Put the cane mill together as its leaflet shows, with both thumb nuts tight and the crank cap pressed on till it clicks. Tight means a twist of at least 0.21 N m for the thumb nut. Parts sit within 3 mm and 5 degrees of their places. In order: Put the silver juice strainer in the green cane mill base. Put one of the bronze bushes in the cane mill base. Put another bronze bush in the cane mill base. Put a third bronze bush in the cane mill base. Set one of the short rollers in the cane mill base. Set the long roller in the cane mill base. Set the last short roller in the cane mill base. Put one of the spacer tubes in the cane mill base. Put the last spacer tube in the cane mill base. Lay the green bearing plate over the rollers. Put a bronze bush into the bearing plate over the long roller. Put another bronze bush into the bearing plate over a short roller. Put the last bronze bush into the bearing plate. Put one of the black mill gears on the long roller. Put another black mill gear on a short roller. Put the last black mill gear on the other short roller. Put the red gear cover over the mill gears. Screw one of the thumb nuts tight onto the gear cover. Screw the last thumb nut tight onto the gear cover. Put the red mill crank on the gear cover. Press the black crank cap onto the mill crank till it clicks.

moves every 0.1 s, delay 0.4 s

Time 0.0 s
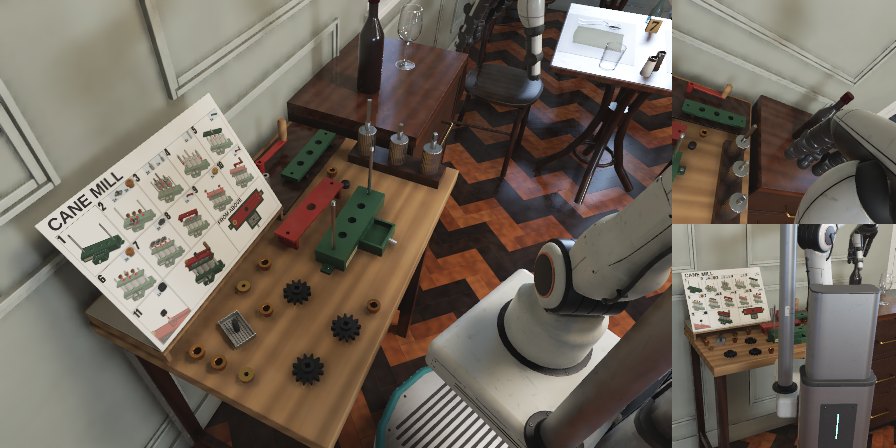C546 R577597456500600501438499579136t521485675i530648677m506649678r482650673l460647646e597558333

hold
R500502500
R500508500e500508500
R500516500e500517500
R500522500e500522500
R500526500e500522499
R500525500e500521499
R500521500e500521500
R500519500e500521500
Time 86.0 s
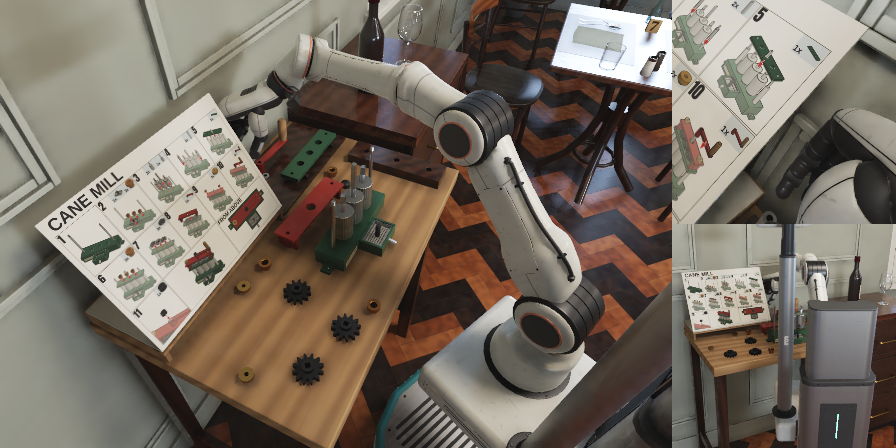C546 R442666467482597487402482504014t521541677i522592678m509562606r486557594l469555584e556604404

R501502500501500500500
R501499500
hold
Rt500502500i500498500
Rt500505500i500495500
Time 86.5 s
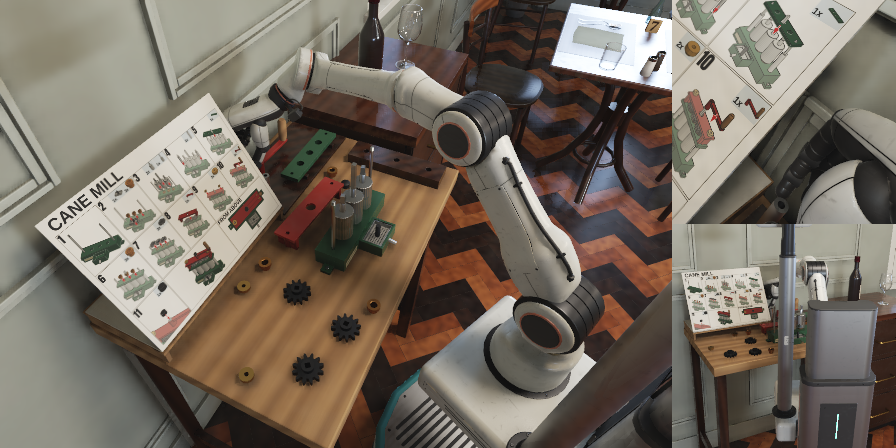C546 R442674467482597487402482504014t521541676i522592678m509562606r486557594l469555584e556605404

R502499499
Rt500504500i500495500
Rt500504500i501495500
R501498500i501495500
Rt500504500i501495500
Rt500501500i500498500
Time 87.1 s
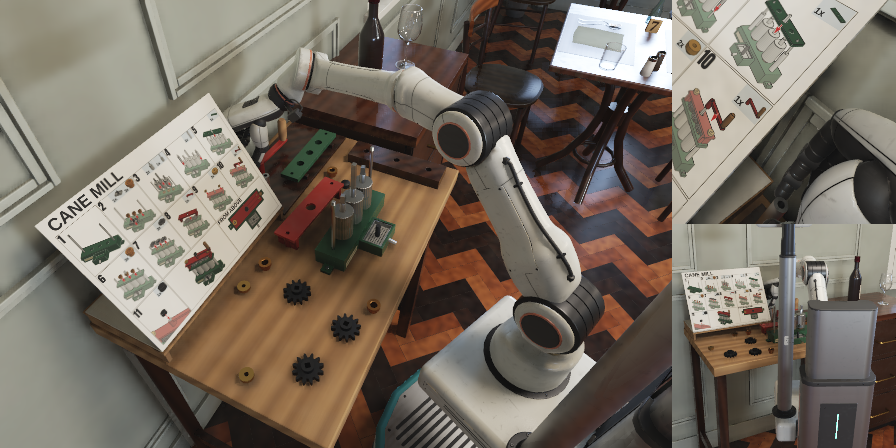C546 R442674467482598487402483504009t521545676i522588678m509562606r486557594l469555584e556605404

Rt500505498i500495498m500500498r500500498l501501499
Rt501509497i501491496m500499495r500500496l501501496
Rt501511496i502490496r500500496
Rt501511497m500500495r500500496l501501496
Rm500500495r500500496l501501496
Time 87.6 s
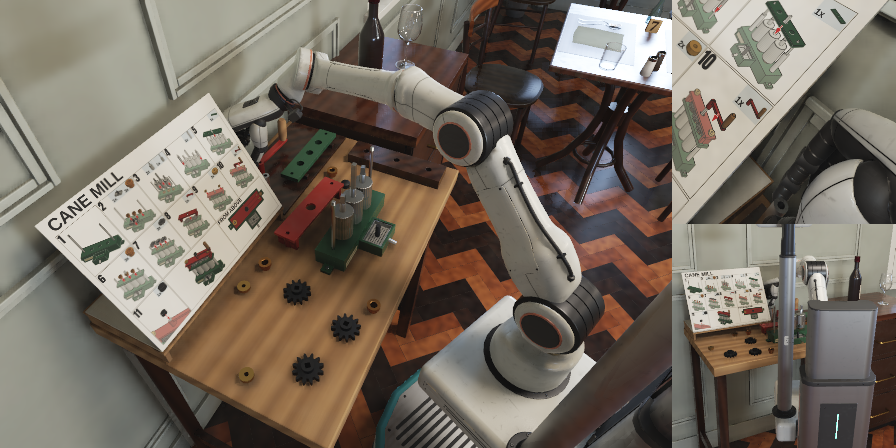C546 R442674467482598487402482504004t522548677i523583679m509562606r486557594l469555584e556604404

R501497500r500500496
R501496500m500500496r500501496l500501497
R501496499m500500496r500501496l500501497
R501495499
R501492499m500500496r499501496l500501497
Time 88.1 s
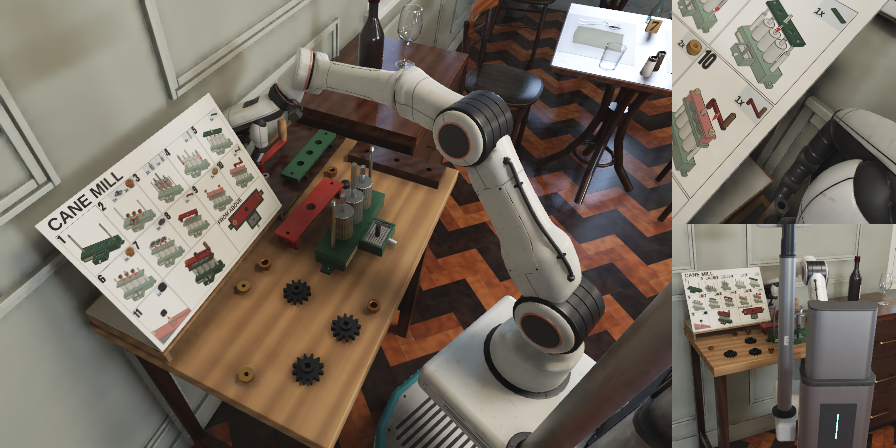C546 R442674467482598487402483504002t522549676i523582678m509562599r486557588l470557579e556605404

R501489500
R502484500m500501496r499502498l500501498
R505480500
R516476501
R529475502m500501499r500502499
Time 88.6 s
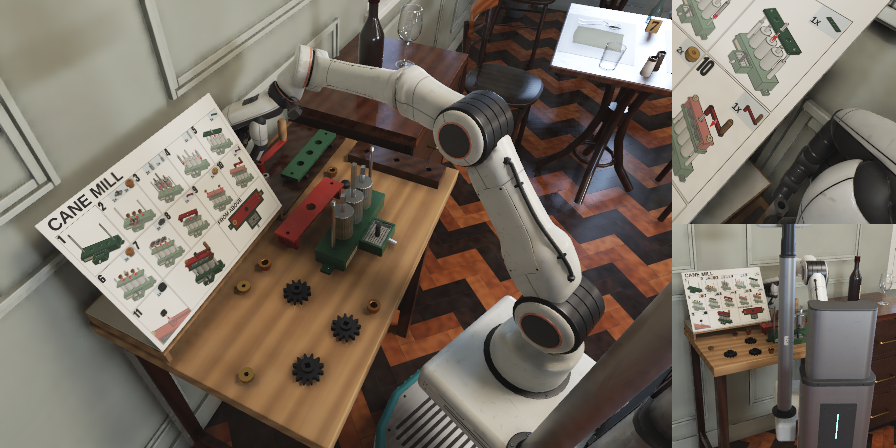C546 R442672467482598487402483504002t522549676i523582678m509562593r486558582l470558574e556604404

R542473502
R550472500
R553471497
R553472494
R554472492
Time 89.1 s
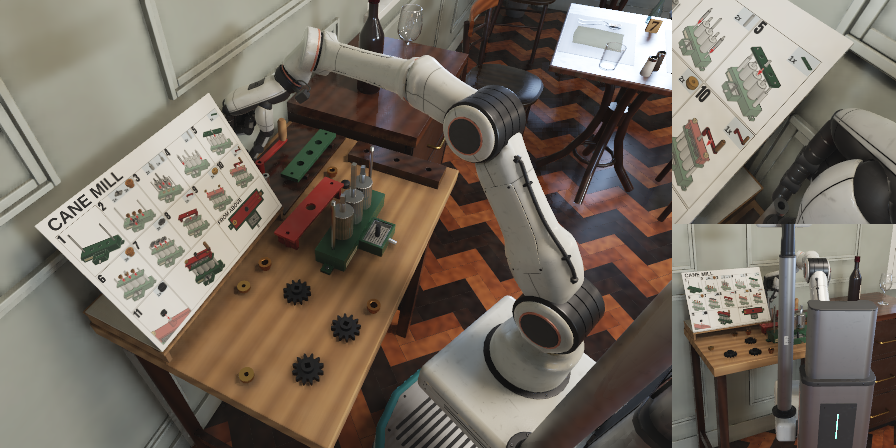C546 R449661467482598488402482504002t521549676i523582677m509563589r486560580l469559573e561600401

R553473490
R554472489
R553472488
R552473488t503511497
R553474488
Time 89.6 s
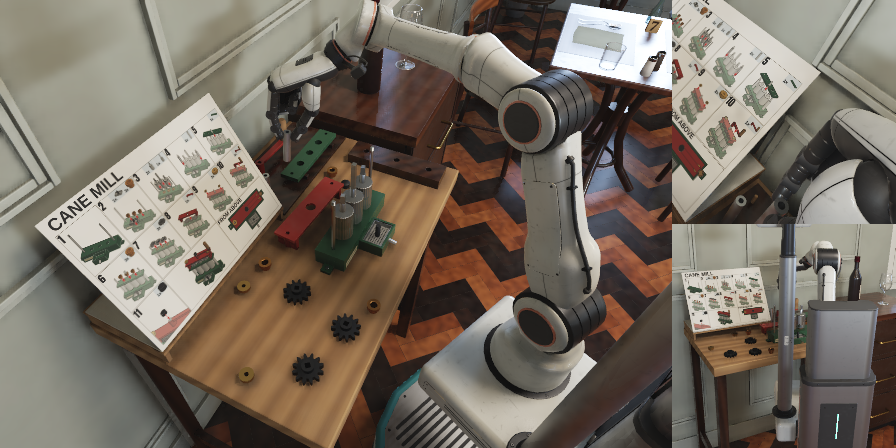C546 R476647465481597488402481505003t521549676i523582677m509564589r486561580l469559572e577588390

R550475488
R545477489
R536483491
R527490494
R515501496
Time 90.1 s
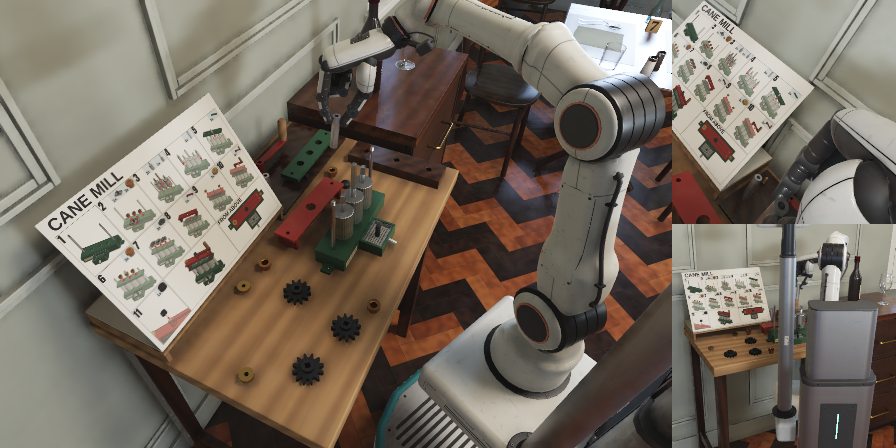C546 R504633459481597489402481505003t522549676i523582677m509564589r486561580l469559572e590581376

R506509498
R502508499
hold
hold
hold
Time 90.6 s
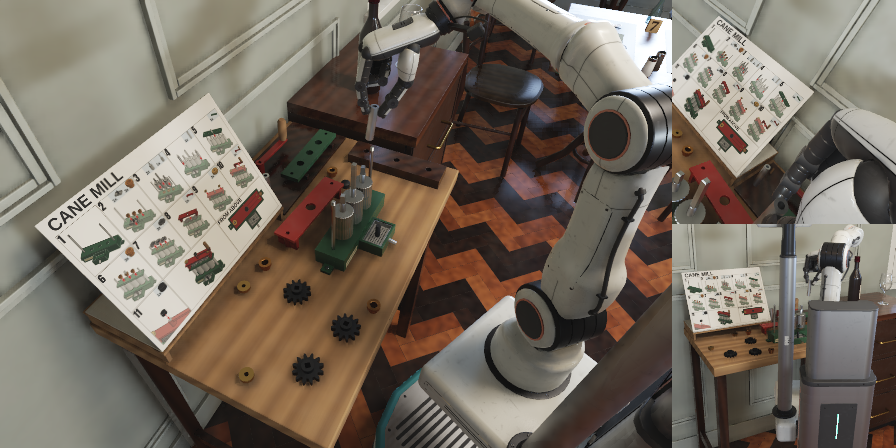C546 R521625455481598489402481505003t523549676i523582677m509564589r486561580l469559572e595580368

R499501500500500497500
R499503500501500495500
R499504499501500495500
R499505499501500496500
R499505499
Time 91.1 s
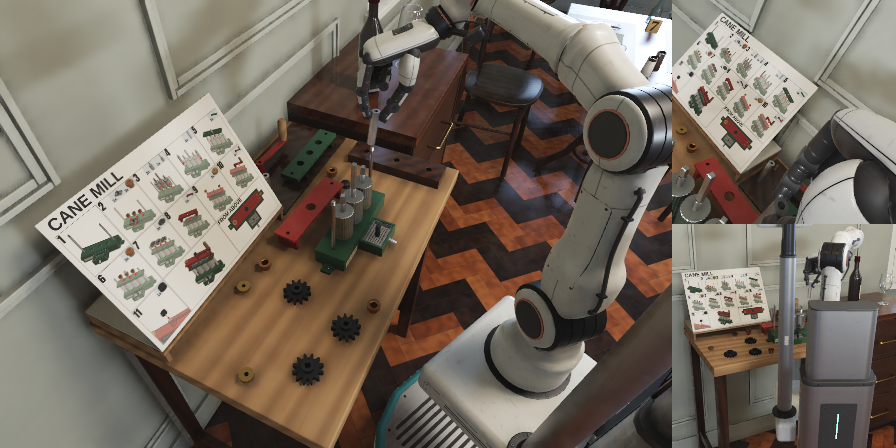C546 R522628455482598488402483504003t523549676i523582677m509564589r486561580l469559572e595580369

R500506499
hold
R501501500
hold
hold
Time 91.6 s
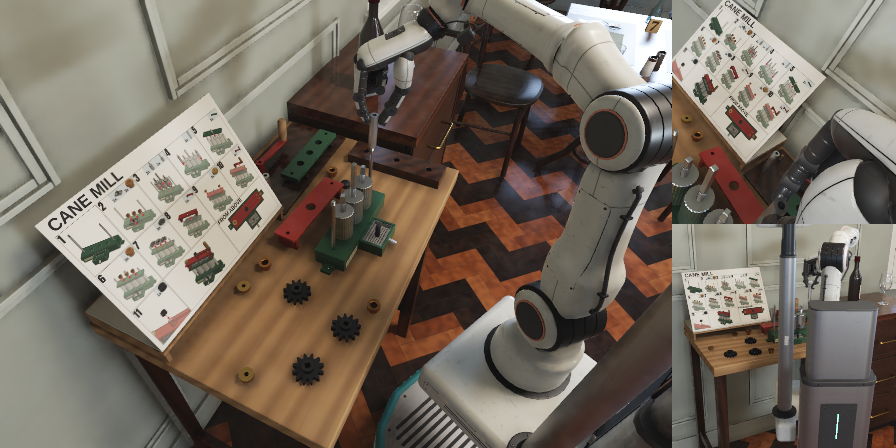C546 R521631455490599489401490504003t523549676i523582677m509564589r486561580l469559572e594580369

R501510500
R501523499
R501534499
R501540500501500500500
R501544500
